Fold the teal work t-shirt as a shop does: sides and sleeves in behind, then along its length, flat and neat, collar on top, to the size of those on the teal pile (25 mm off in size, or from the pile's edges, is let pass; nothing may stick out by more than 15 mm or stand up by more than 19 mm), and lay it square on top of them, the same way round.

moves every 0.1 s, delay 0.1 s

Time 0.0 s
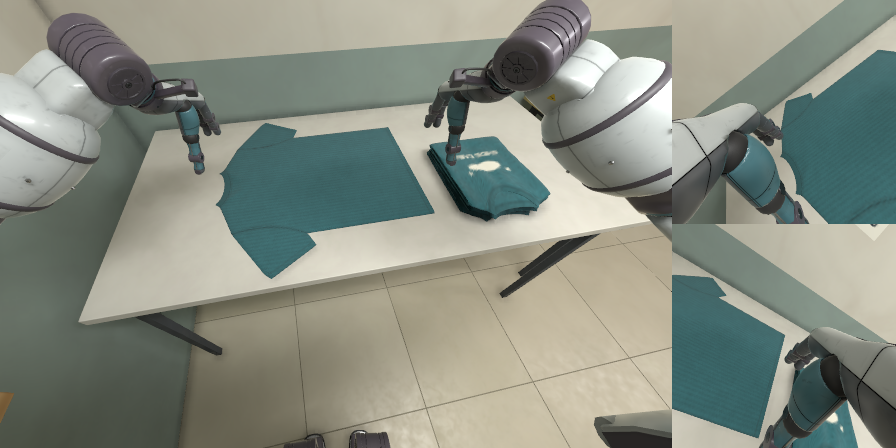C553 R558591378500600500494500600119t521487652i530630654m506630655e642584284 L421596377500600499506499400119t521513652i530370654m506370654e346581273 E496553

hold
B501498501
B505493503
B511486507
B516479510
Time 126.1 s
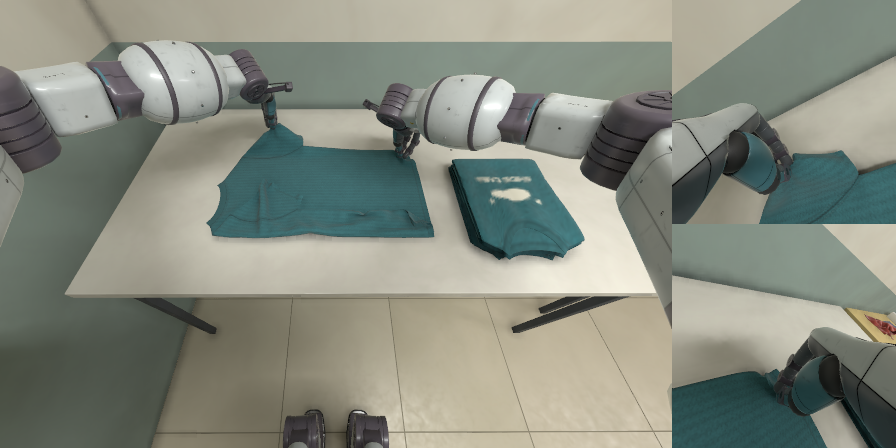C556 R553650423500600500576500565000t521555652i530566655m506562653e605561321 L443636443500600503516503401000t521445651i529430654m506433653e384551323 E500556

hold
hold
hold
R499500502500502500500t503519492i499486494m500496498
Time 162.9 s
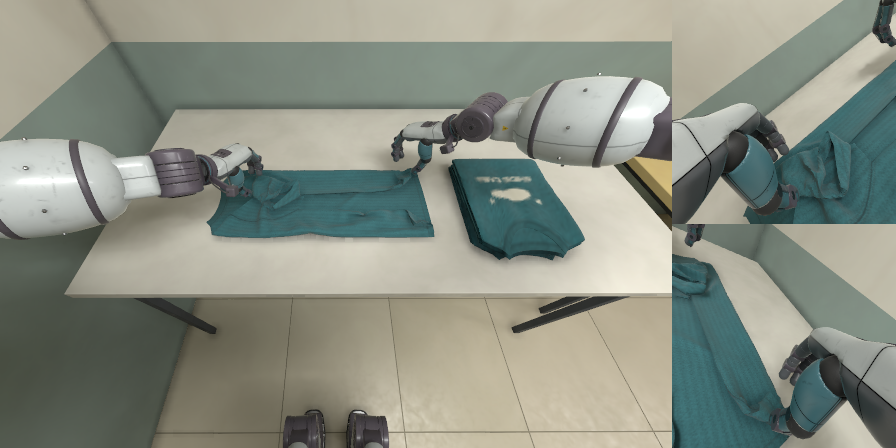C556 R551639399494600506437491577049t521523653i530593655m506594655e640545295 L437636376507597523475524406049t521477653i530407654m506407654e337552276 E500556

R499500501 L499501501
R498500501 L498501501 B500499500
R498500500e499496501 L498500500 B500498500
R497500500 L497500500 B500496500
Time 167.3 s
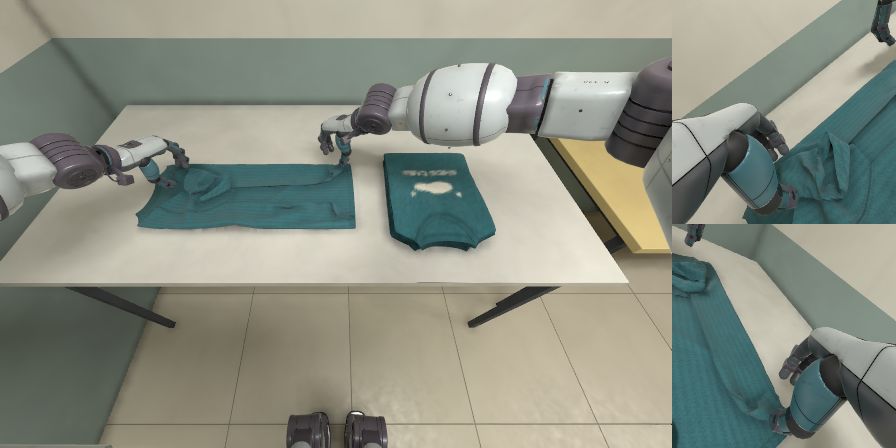C556 R494639407494600507437491577050t521523653i530593655m506594655e605550323 L379636385506597524474524406049t521477653i530407654m506406654e327543253 E500556

R488500502 L489501501 B499489500
R489501501 L489501502 B498489500
R490500501 L490499502 B498490501
R492500501 L492499501 B499491501
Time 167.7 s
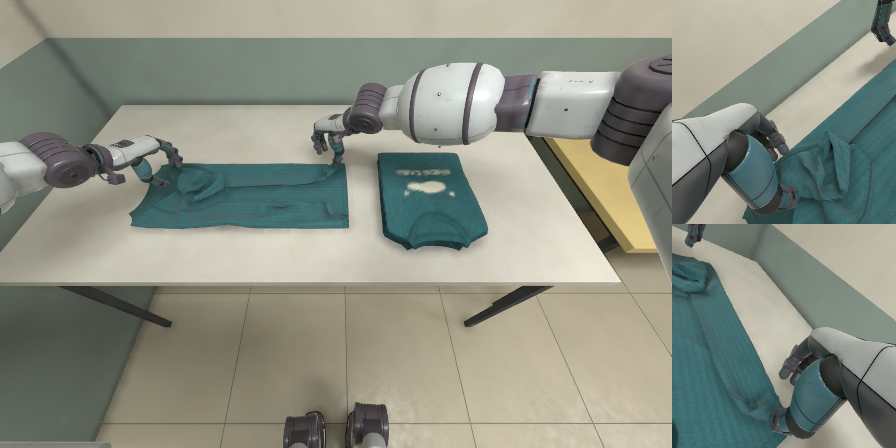C556 R489639407494600507437491577050t521523653i530593655m506594655e602551324 L374636385506597524475524406049t521477653i530407654m506406654e327542252 E500556

R492499501 L492500501 B499492500
R493501502 L492501501 B499492499
R493501501 L493501501 B499493500
R494499501 L494500501 B500494500
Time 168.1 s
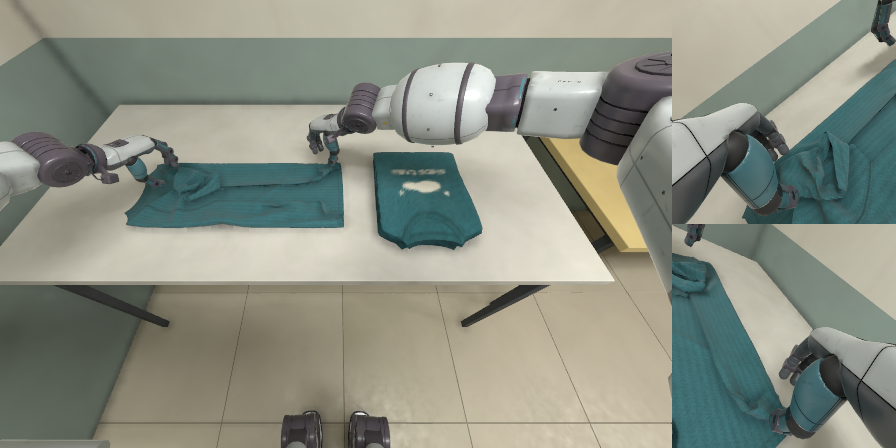C556 R486639408494600507437491577050t521523653i530593655m506594655e599551325 L371636386506597523475524406049t521477653i530407654m506406654e327542251 E500556

R495499500 L495499501 B500495500
R496500501 L496500501 B499496500
R497501501 L497501500 B499497500
R498500500 L498500500 B500498500
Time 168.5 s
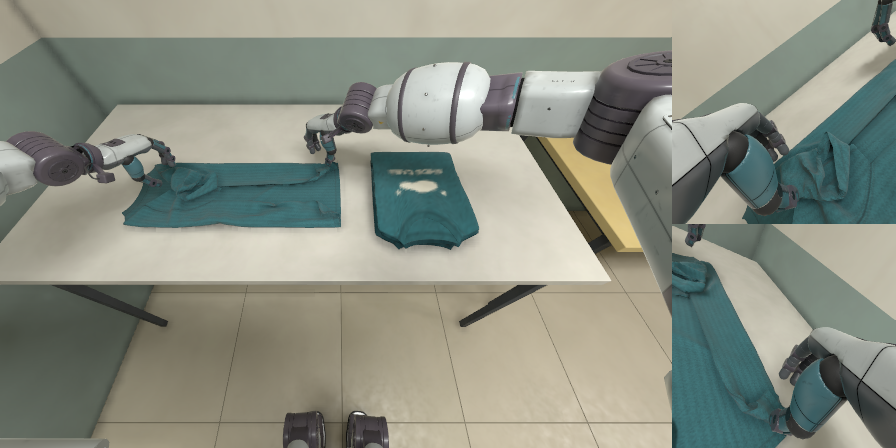C556 R484639408494600507437491577050t521523653i530593655m506594655e598552326 L369636386506597524474524406049t521477653i530407654m506406654e327542251 E500556

R499499500 L498500500
hold
hold
R499500500
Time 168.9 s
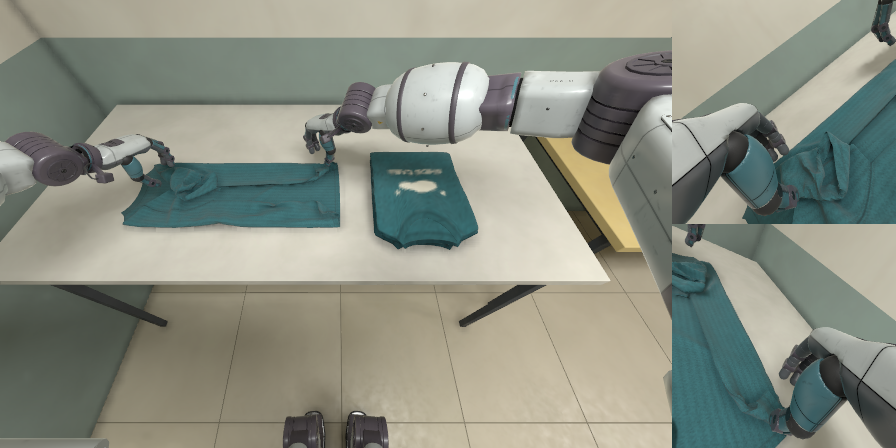C556 R484639408494600507437491577050t521523653i530593655m506594655e598552326 L369636386506597524475524406049t521477653i530407654m506406654e327542251 E500556

hold
hold
hold
E509498
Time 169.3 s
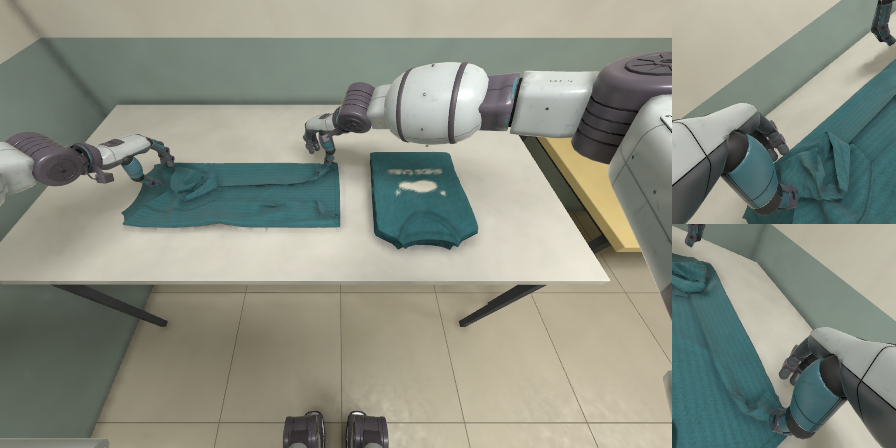C556 R484639408494600507437491577050t521523653i530593655m506594655e597552326 L369636386506597524475524406049t521477653i530407654m506406654e327542251 E500556

E532494
E556490
E567489
E555491
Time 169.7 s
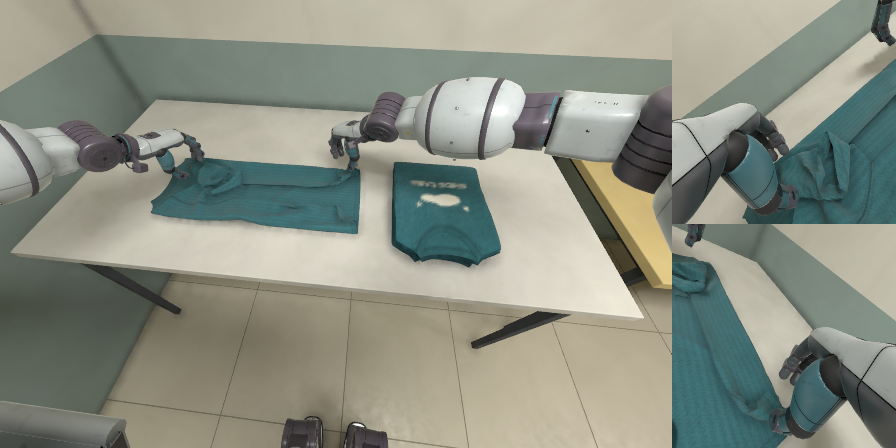C554 R517640407495600508453491588050t521523653i530593655m506594655e613552306 L400637407510597522458524413049t521477653i530407654m506406654e333542282 E511554

hold
hold
hold
hold
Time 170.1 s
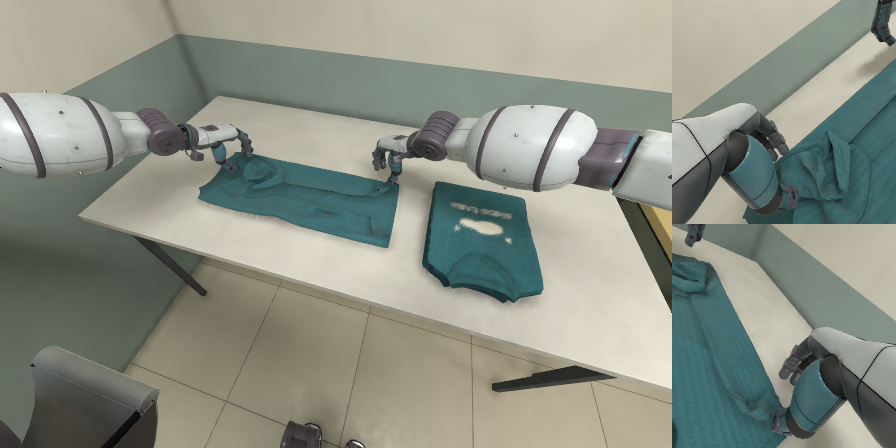C553 R536640403496600508463491592050t521523653i530593655m506594655e621553292 L420637416513597521448524418049t521477653i530407654m506406654e340543300 E517553

hold
hold
Rt501500500i500499500m500499500 Li500499500
R500500502498502499500 L502500498499501501500i500501500m500501500
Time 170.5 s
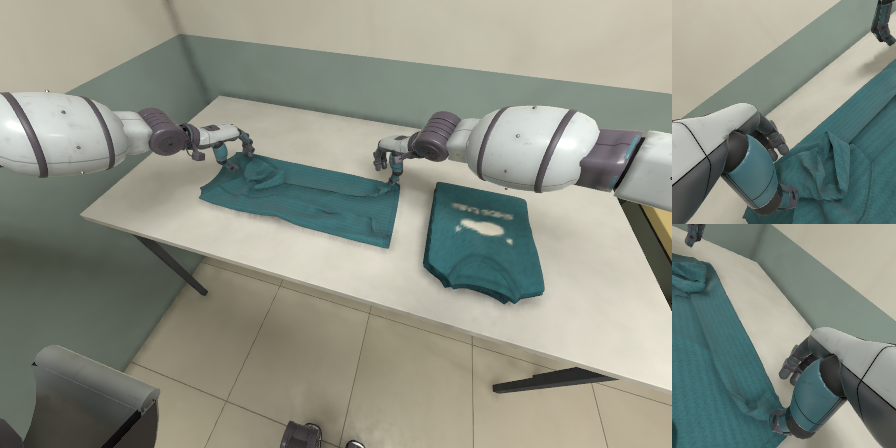C553 R536640403496600508463491592049t521523653i530593655m506593655e621553291 L420637416513597521448524418049t521477653i530407654m506406654e340543300 E517553

R499500503495505499500t500502500i500498500m500498500 L503501496497503502500t501498500
R498500505493507499500m500499500 L505502495495504503500i500501500
R498501505492507498500t500506499i500496499m500498499 L506502494495504504500t501492500i500503500m500502500
R499501506491508498500t500502500i500497500m500497500 L507502493494505505500t500498500i500502500m500503500
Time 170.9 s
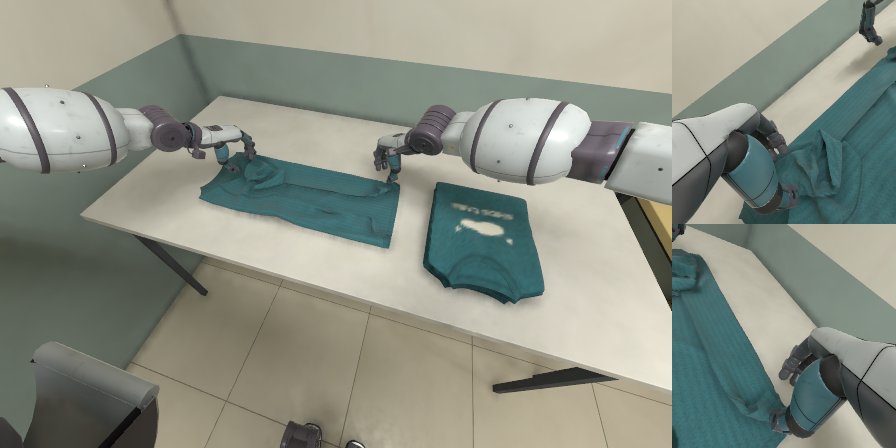C553 R536640404499600499471501596045t521526653i530590655m506592654e616551295 L422638414509598515443517420045t522474653i530409654m506408654e341541302 E517553

R499502506490509498500m500499500 L507503492493506505500t500497500i500502500m500502500
R500502507490510497500t500504500i500497500m500498500 L507503492493506505500t500490498i500507499m500504499
R499503507490510497500t500501500i500498500m500498500 L507504492494505505500t500499500i500502500m500502500
R498503507491509498500t500503500i500497500m500495500 L507505492494505505500i500499500m500500501
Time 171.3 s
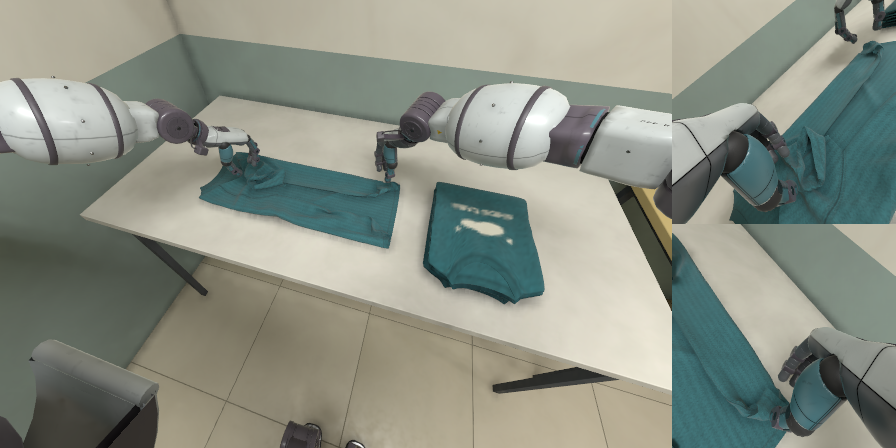C553 R536641406500599484486516598038t521529653i530587654m506589654e608550302 L424640410502600505435505424033t522466652i530414654m506412654e343540305 E517553

R499504506491508498500t500501500m500499500 L507507493494505504500t500498500i500502500m500502500
R500505505492508498500t500506499i500495499m500499499 L506507494495504503500t500501501i500502501m500502501
R500506505494506498500t500501500i500498500m500498500 L505507495496503503500t500498500i500501500m500502500
R500506503496504498500t500499500m500500501 L503507496497503503500t500492498i500505499m500504499
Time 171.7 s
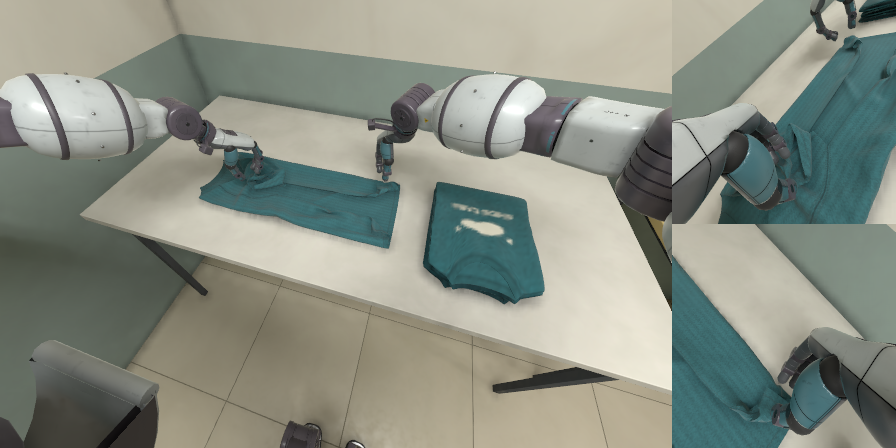C553 R536643408500596472497528596032t522533652i530583654m506586654e600551306 L427643406497600497431496428034t522468653i530414655m506413655e346540309 E517553

R499506502497503499500t500502500i500498500m500499500 L502507497498502502500t500499500i500501500m500501500e506498508
R500507501t500499501i500500501m500499500 L501508499t500503501i500500501m500501500
R500508500t500500501i500499500 L501509500i500498501
R500508500t500505499i500496499m500497500 L500510500
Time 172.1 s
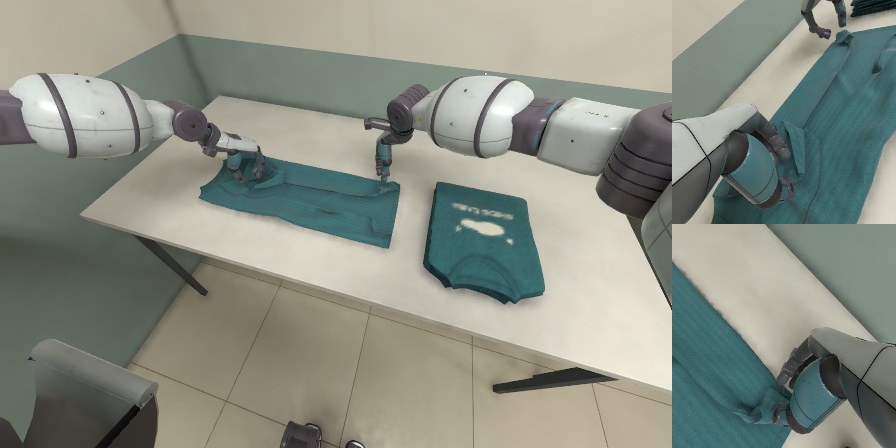C553 R535646409499595469500531595032t521531653i530583655m506585654e597552308 L427646405495600495429493429033t522468653i530415655m506415654e348540311 E517553

R500509500t500501500i500501500m500498500 L500510500
R500509500i500502500 L500509500
R500509500 L500509499
R500509500 L500509500e501507501
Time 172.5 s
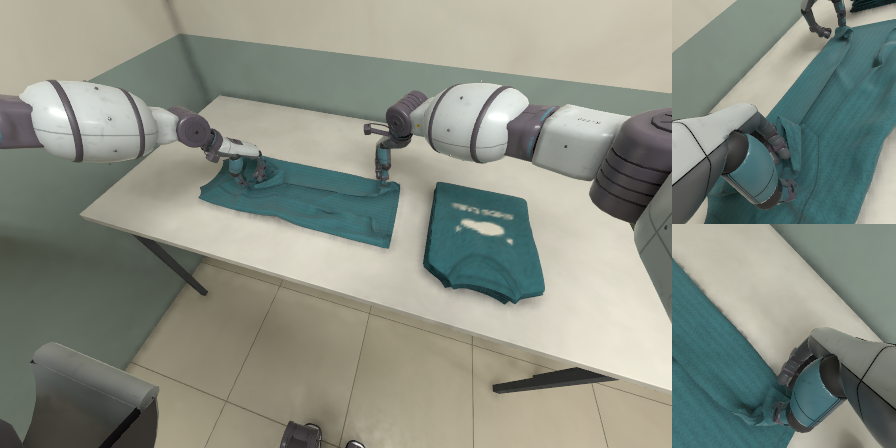C553 R535650409500595469500531595030t521533653i530583654m506583654e596555308 L427650405495600495429493429033t522469653i530415655m506415654e349541312 E517553

R500508500 L500508500e501509501
R500507500 L500507500
R500506499 L500506500
R501503500
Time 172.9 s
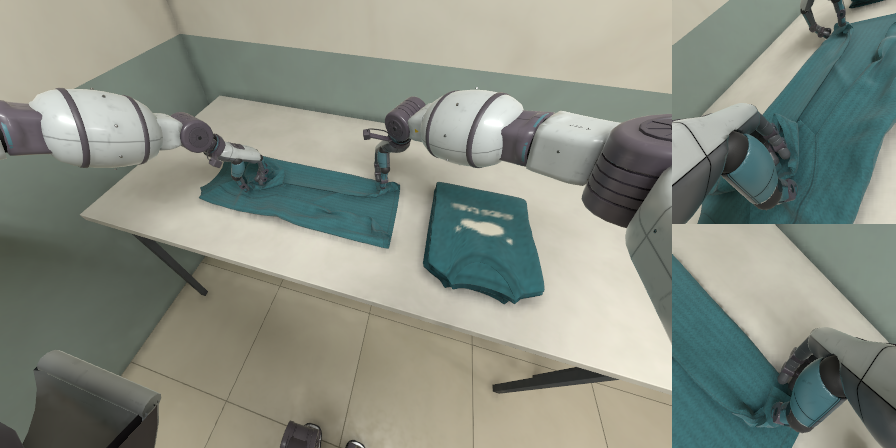C553 R535653409500595469500531595030t521533653i530583654m506583654e596557308 L427654406495600495429493429033t522469653i530415655m506415654e349544312 E517553

hold
R500500500
hold
hold
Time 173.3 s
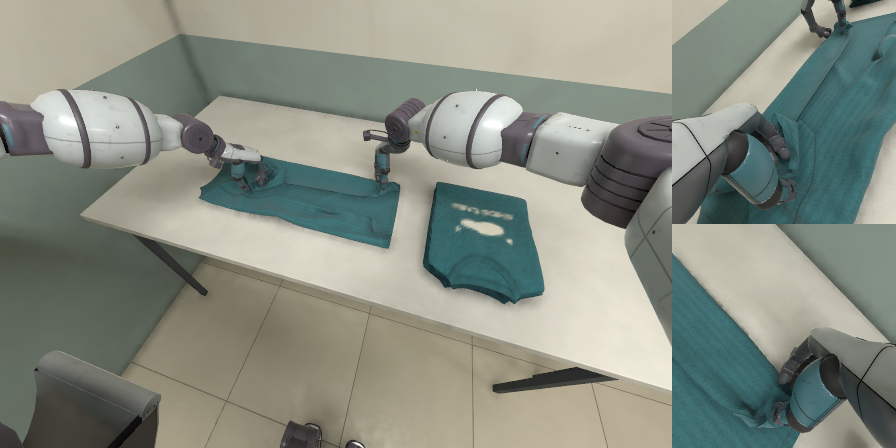C553 R535654409500595469500531595030t521533653i530583654m506583654e596557308 L427654406495600496429493429033t522469653i530415655m506415654e349544313 E517553

R500500499t500502500i500499500m500499500 L499502499501500499500
Rt500503500 L498503499502500497500t500499500i500501500m500501500
R500499498t501507498i500496499m500498499 L498503498503500496500
R500499497t501511497i500493498m500497499 L498502499503500497500t500497500i500502500m500501500
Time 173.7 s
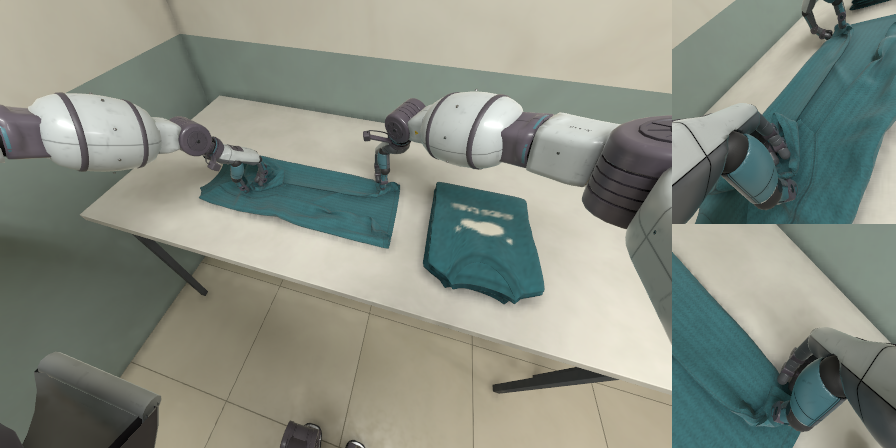C553 R535654408500595469500531595025t522536653i530582654m506582654e596556308 L427655405498600498429498429032t522468653i530416655m506416654e348545311 E517553

Rt501510497i500493498m500496499 L499501499502500498500
R500500498 Lt500494499i500504499m500502500
R500500498t500503500i500498500 Lt501490497i500507498m500504499
R500500498 Lt501489497i500508498m500504499
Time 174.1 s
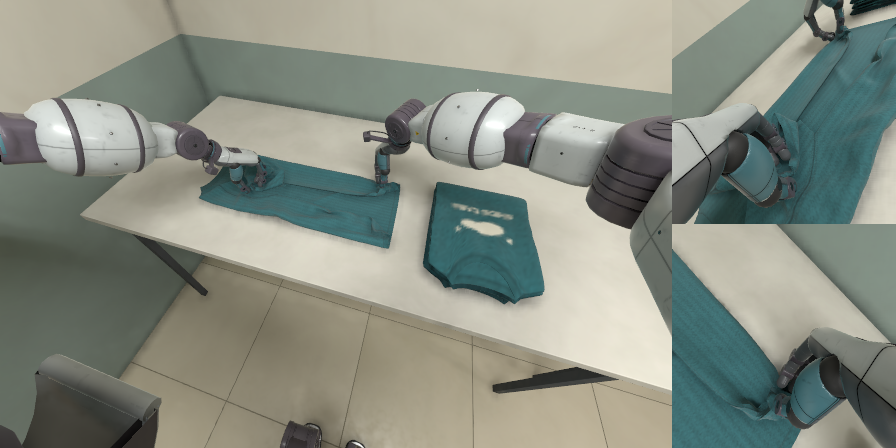C553 R535653407500595469500531595011t523546650i530575652m506578653e597556307 L427655405500600500429500429022t522462652i530420654m506418654e347545310 E517553

R500500498502500500500t500502500i500499500m500499500
R500499497504500500500t500502500i500498500m500498500 Lm500502500
R500498497504500500500t500502500 Lt500498500
R500499497504500500500t500502500i500498500m500498500 Lt500498500i500502500m500502500
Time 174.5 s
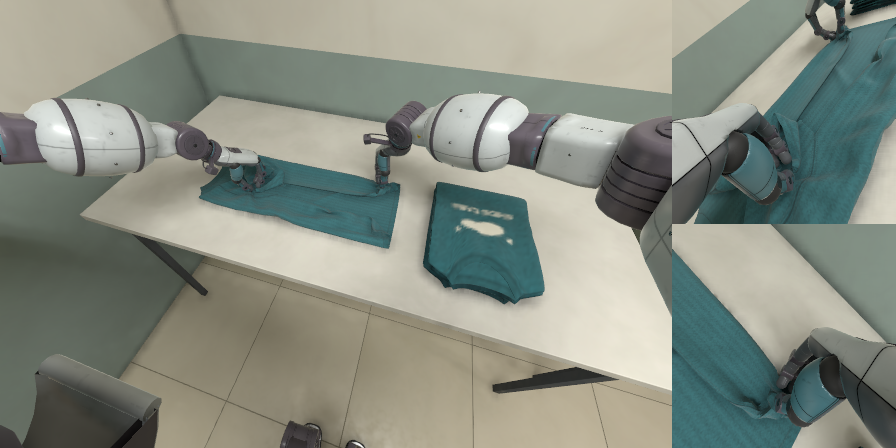C553 R535653406500596473500527596007t523547651i530573653m506577653e600555306 L427655405500600500429500429011t523455650i530426653m506421654e347545310 E517553

R500500497505500500500t500502500i500498500m500498500 Lt500498500
R500500496505500500500t500502500i500498500m500498500 Lt500497500i500502500m500502500
R500500496504500500500t499502500i500498500m500498500 Li500502500m500502500
R500500496504500500500t499502500i500497500m500498500 Lt499498500i500502500m500502500
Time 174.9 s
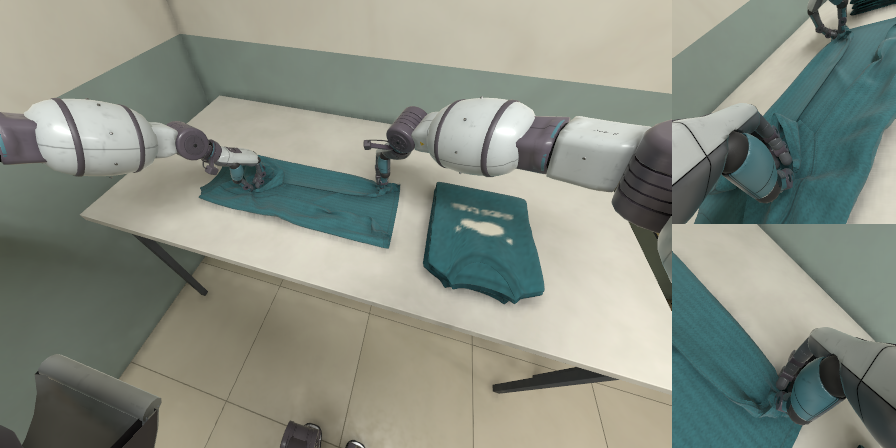C553 R535653405500598480500520598003t523550651i530571653m506574653e603554304 L427655405500600500429500429006t523452651i530428653m506423654e347545310 E517553

R500500497t500503499m500498500 Lt499498500i500502500m500503500
Ri500497499m500498500 Lt500497500i500502500
Rt500503499m500498500 Li500502500m500502500
Lt500497499i500503499m500502499
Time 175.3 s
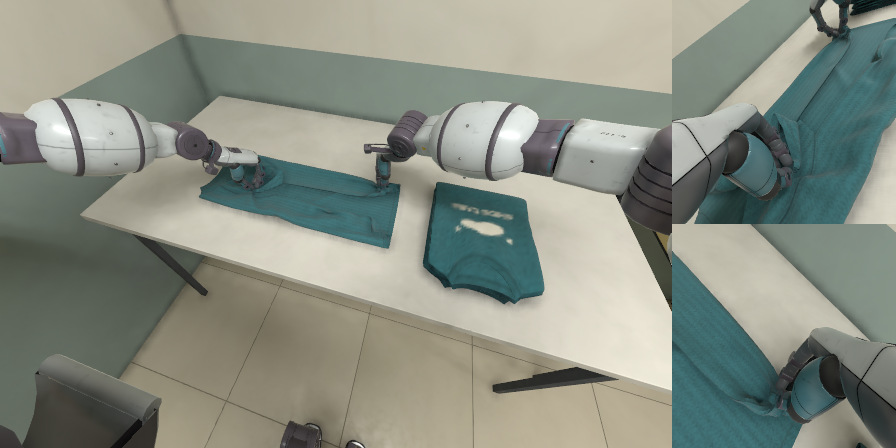C553 R535653404500598483500517598000t523552650i530568652m506572653e605554303 L427655405500600500429500429001t523449651i530430653m506426654e347545310 E517553

Ri500499500 Lm500503499
Rm500499500 Li500502500
Ri500498500 Lt500498500
hold
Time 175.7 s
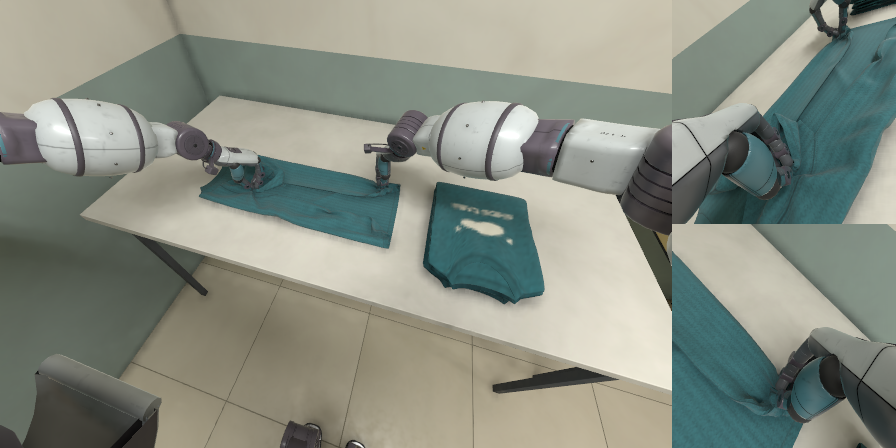C553 R535653404500598482500518598000t522552650i530569653m506571653e605554303 L427655405500600500429500429000t522448650i530432653m506428653e347545310 E517553

Rt500502500m500499500 Li500502499
Ri500498499 Lt500497499i500503499m500501500
hold
Rt500503499i500497499
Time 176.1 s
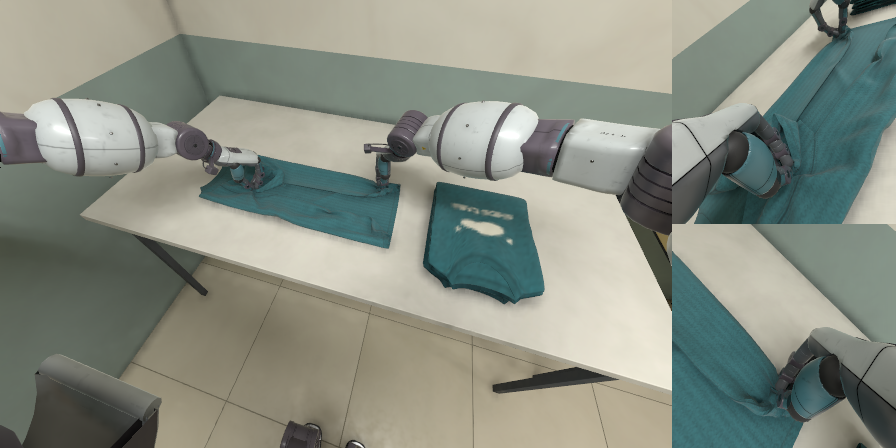C553 R535653404500598482500518598000t522553650i530568653m506570653e605554303 L427655405500600500429500429000t522448650i530432653m506429653e347545310 E517553

Rm500499500
Lm500501500
hold
hold
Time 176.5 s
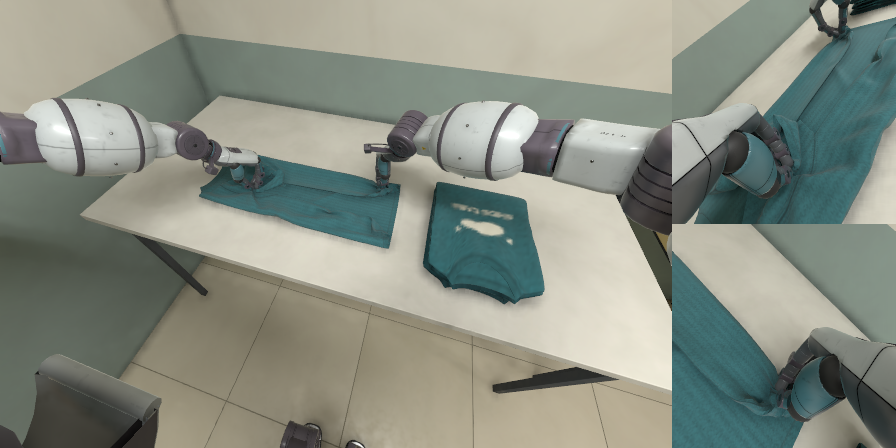C553 R535653404500598482500518598000t522553650i530568653m506570653e605554303 L427655405500600500429500429000t522448650i530432653m506430653e347545310 E517553

hold
hold
hold
R501498499501500500500 L500498500501499499500
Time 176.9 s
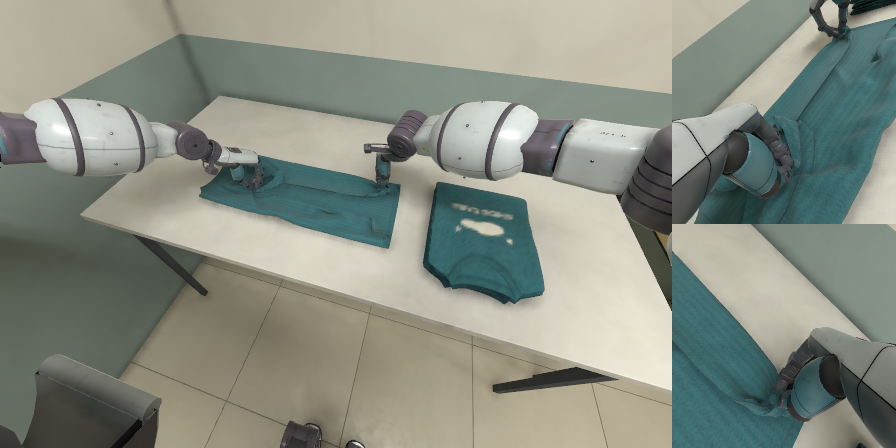C553 R535653404500598482500518598000t522553650i530568653m506569653e605554303 L427655405500600500429500429000t522448650i530432653m506430653e347545310 E517553

R501496499503499500500 L500495501502499499500
R501494498504499500500 L499492500502499498500
R502493497504499500500e508493496 L499490500503498497500
R502492497504498500500 L499491500503498497500t500497499
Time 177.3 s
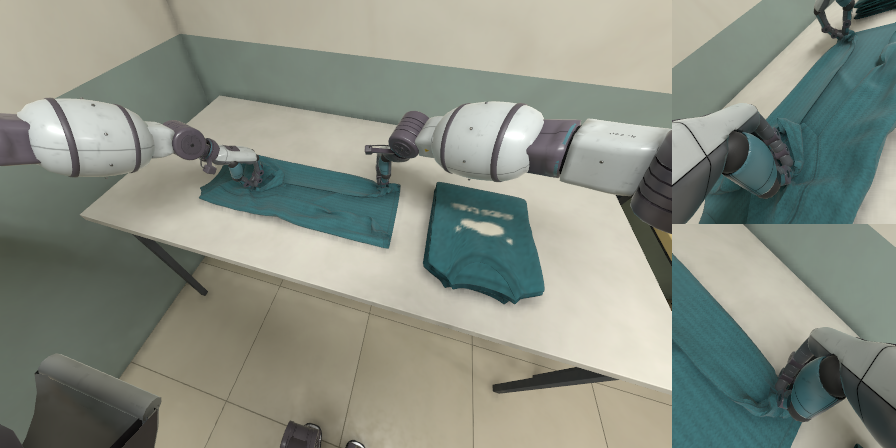C553 R536651404500599488499512599000t522553650i530568653m506569653e607552302 L426652405503600503431505428000t522448650i530432653m506430653e345545307 E517553

R501492498504498501500 L499491500503498497500
R501494498503499501500 L499492501503498498500t499505503i500498502m500500502
R502496499502500500500t499492503i500504502m499501501 L499494500502498498500t499504503i500500502m500501502
R501498499t499496503i500501502m499498501 Lt500502502i500501501m500503501
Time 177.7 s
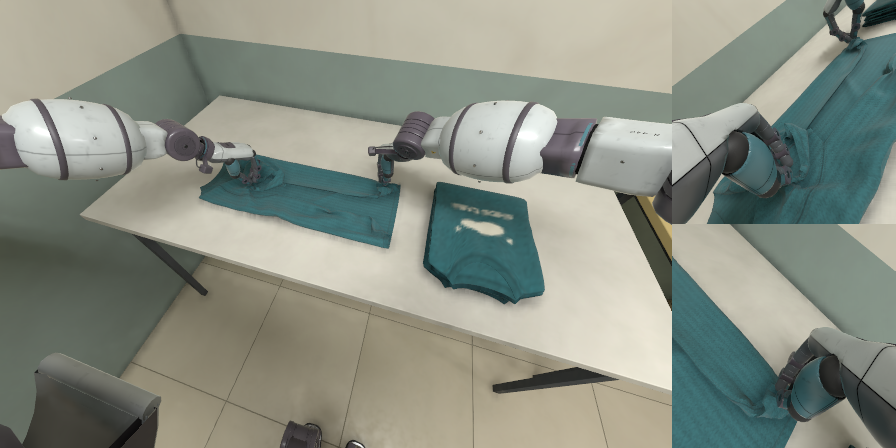C553 R536648403500600493497507600000t522552651i530569653m506570653e610551300 L426648406507599508433510426000t521451653i530431655m506430654e343544304 E517553

Ri500499501m500497501 L499500500t500497500i500505500m500505500
Rt500503500i500495500m500496500 Lt500498500i500502500m500501500
Rt501502500m500499500 Lt501494498i499504498m500501499
Rt501505499i500497499m500499500 Lt501489496i499507497m500503498
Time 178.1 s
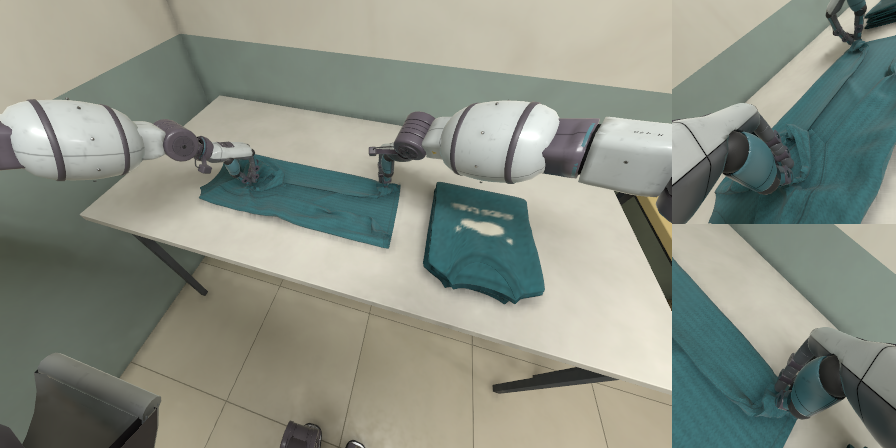C553 R537648403500600493497507600000t521550653i530567655m506566654e611551300 L426648406507599508434510426000t521450653i530434655m506433654e342544304 E517553

R500499500501499500500t501508498i500496498m500498499 L500499501t501489496i499508497
R498499501501497500500t501511497i500494498m500497499 L501498503500499500500t501494498i500505498m500501499
R497499503501495500500t501509497i499494498m500497499 L503497506499498501500t501501500i500500499m500497501
R496499504501492500500t501504498i499496498m500500499 L505496509499497501500t501508501i500494500m500492501
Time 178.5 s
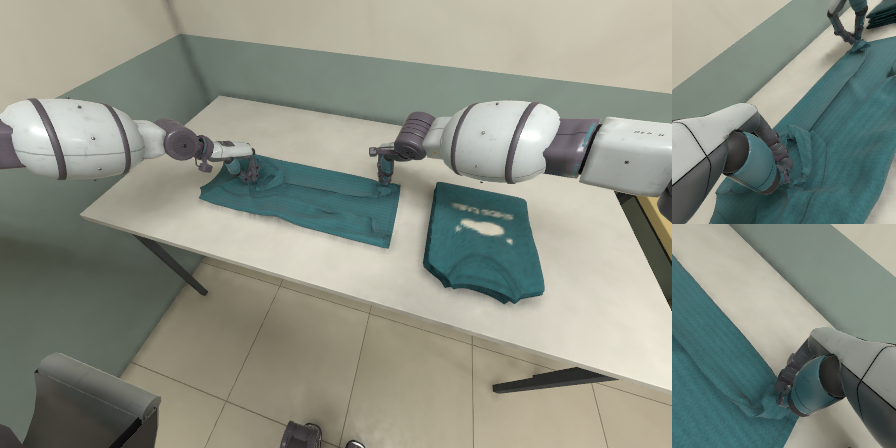C553 R536647404500600494493506600000t521553652i530567655m506564654e611551300 L427647407506600507435510425000t521448652i530434654m506435653e343544305 E517553

R495499504501490501500t501499499i500498499m500502500 L506495511499497501500t501505501i500497500m500496501
R494498505501488501500t500493501i500504500m500507501 L507495512498496501500t500507501i500495501m500495501
R494497506501487501500t500495501i500502500m500504501 L507494513498495501500m500498501e509494512
R493497506502487501500t500493501i500505501m500506501 L507493514498495502500t500506500i500495500m500495500
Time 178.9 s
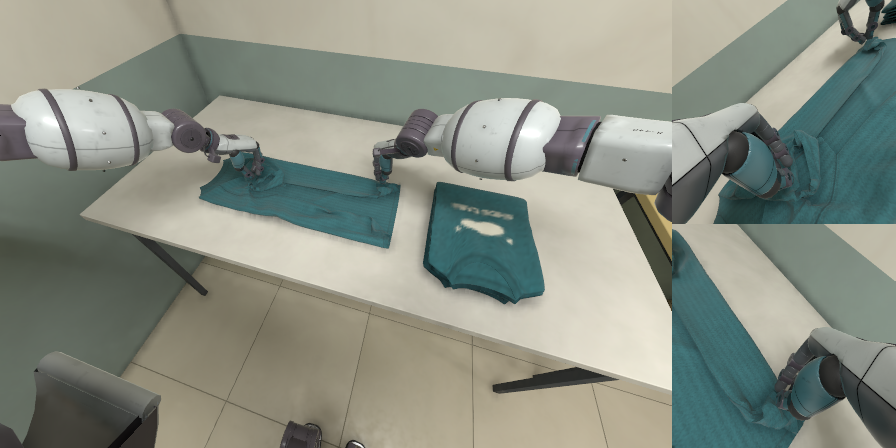C553 R533646406501600495475505597001t521548653i530569654m506569654e610550300 L429645412505600505439507421007t521456653i530428655m506428654e347543309 E517553

R493498506502487501500t500497500i500502500m500502500 L508492515498495502500t500501500i500499500m500499500
R494499505502487501500t501495500i500505500m500505500 L507494514498495502500t500503500i500497500m500496500
R494497506502488501500t501499500i500501500m500501500 L507494514499495502500m500498500
R494497505501489501500t500496500i500504500m500504500 L506494513499495502500t500505500i500495500m500495500
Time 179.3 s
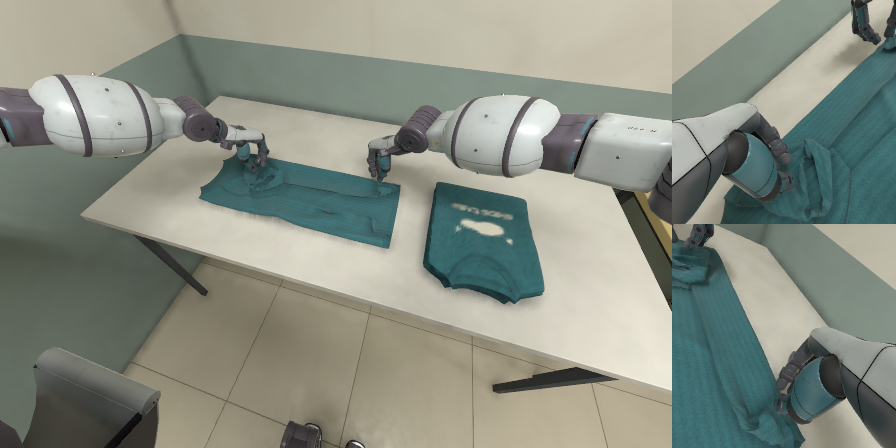C553 R530645409500600499457501590009t521543653i530573654m506573654e609551301 L432643418502600502446503416014t521459653i530425655m506424654e351542315 E517553

R494498505501489501500t500498500i500502500m500502500 L506494511499496501500t500501500i500499500m500499500
R495499504501491501500t500495500i500505500m500505500 L505495509499497501500t500504500i500496500m500497500
R497500502501494500500t500494500i500506500m500505500 L504497507499498501500t500506500i500494500m500494500
R498499501500497500500 L502498504t500509500i500491500m500491500
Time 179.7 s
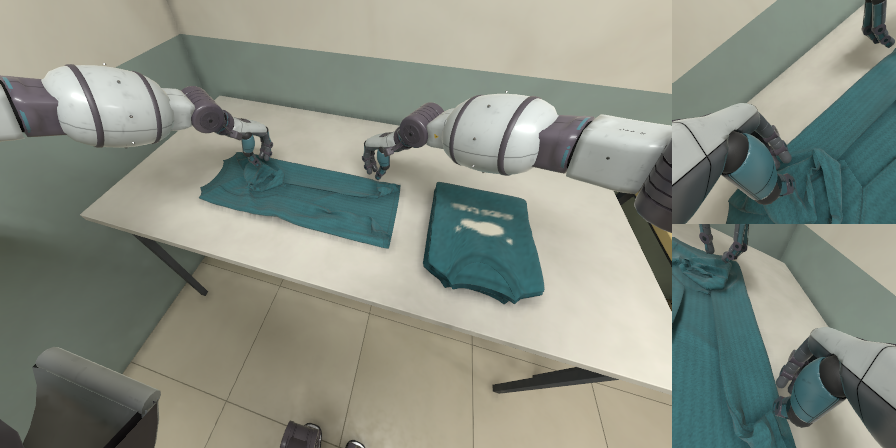C553 R528645410500600500445500584019t521539653i530577654m506578654e607553302 L435641422500600500450500414023t521464653i530420654m506420654e355541319 E517553

R499499501500499500500 Lt500511500i500490500m500489500
Lt500511500i500489500m500489500
R500500500 Lt501511500i500489500m500489500
Lt501511500i500489500m500489500
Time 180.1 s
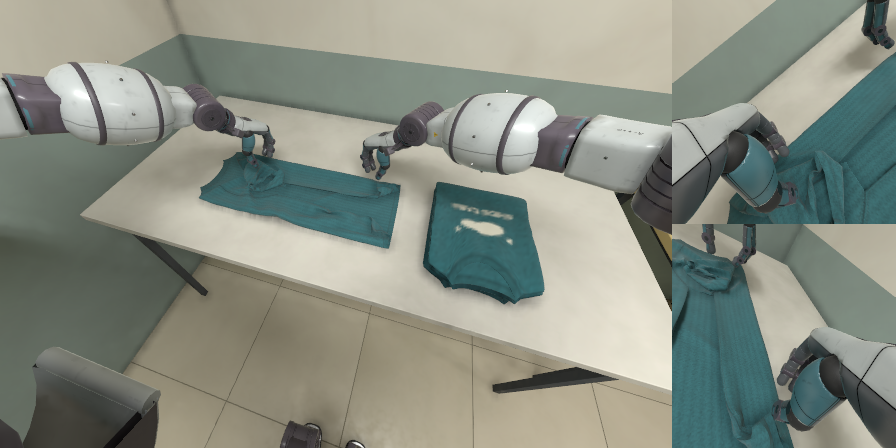C553 R528645411500600500444500583024t521536653i530580654m505580654e607554302 L435640423500600500450500414050t521477653i530407655m506406654e355541319 E517553

Lt500512500i500489500m500489500
Lt500510500i500491500m500491500
Lm500495500
hold
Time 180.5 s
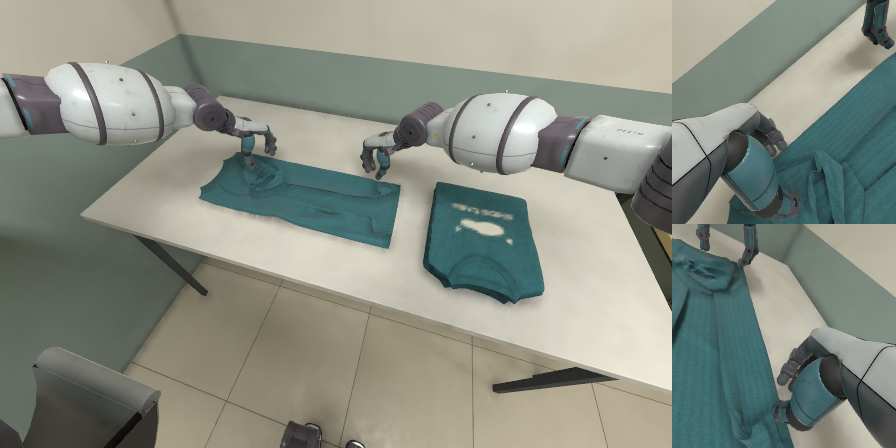C553 R528645411500600500444500583024t521536653i530580654m505580654e607554302 L435640423500600500450500414074t521489653i530395655m506395654e355541319 E517553

hold
R501501500 L500502500499501500500
R502503500499501499500 L500504499499502501500
R502505500498502499500 L500507498499503501500
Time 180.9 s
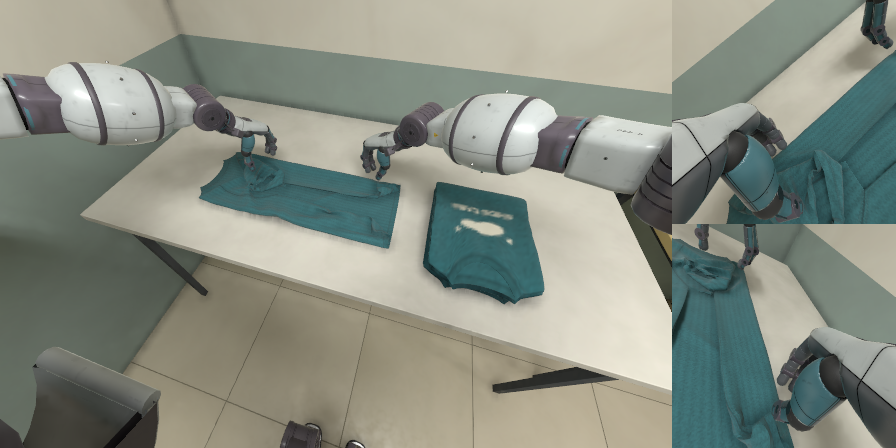C553 R529645411501600500445501583024t521536653i530580654m505580654e607554302 L435641422500600499449499414075t521490653i530395655m505394654e355541319 E517553

R502505500497502499500 L500508497498504501500
R502505499497502498500 L500510497497504501500e505499505
R502506499498502498500t500501500m500499500 L501510497498505501500
R503507500498502499500t500502500 L501510497498504501500
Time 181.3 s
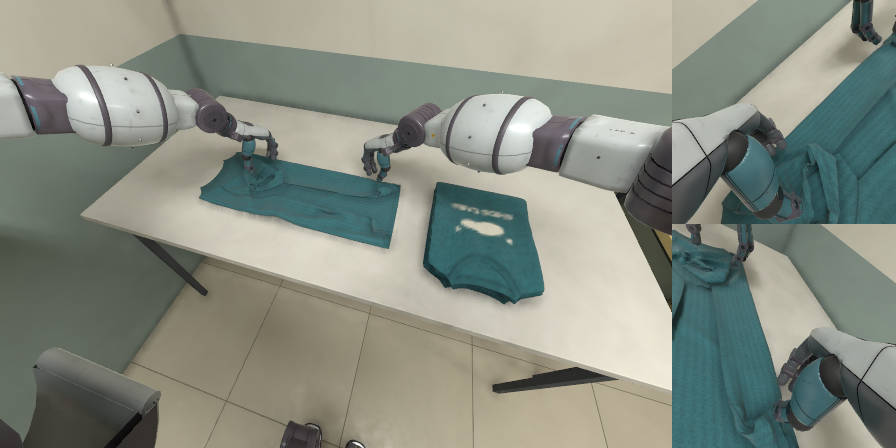C553 R530648410503600496448505585024t521536653i530580654m505580654e605554303 L435645421498600497443496418075t521490653i530395655m505394654e357542321 E517553

R503508500498502499500t501506499i500498500 L500511497498503501500
R501507501t500500501i500499500 L500511499
R499508500t500498500 L500511500
R499509499 L500510500
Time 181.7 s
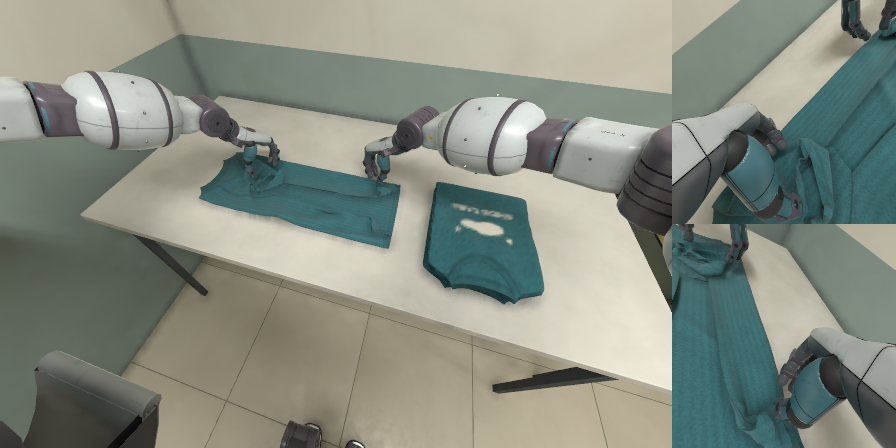C553 R530651410503600494449507586021t521538653i530579654m506579654e604556304 L435650420497600495441494420075t521490653i530395655m505394654e358543322 E517553

R500508500t500499500 L500510500
R501507500 L500509500
R501507500 L500508500
R500506500 L500507500
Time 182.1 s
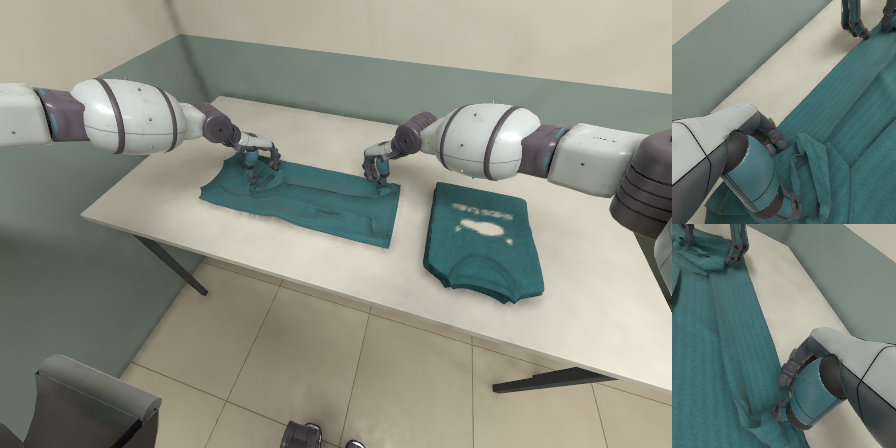C553 R530655410503600494449507586022t521537653i530579654m506579654e603558304 L435654420497600495441494420075t521490653i530395655m505394654e359545323 E517553

R500505500 L500507500
R500504500 L500506500
R500504500 L500504500
R500503500
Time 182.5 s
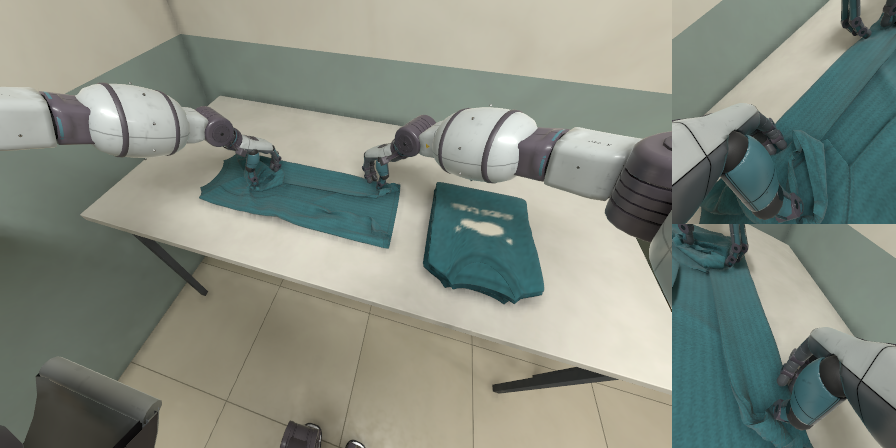C553 R530656410503600494449507586022t521537653i530579654m506579654e603559304 L435657420497600495441494420075t521490653i530395655m505394654e360546323 E517553

hold
hold
hold
R501501499t500498500i500502500m500502500 L499501499t500502500i500498500m500498500
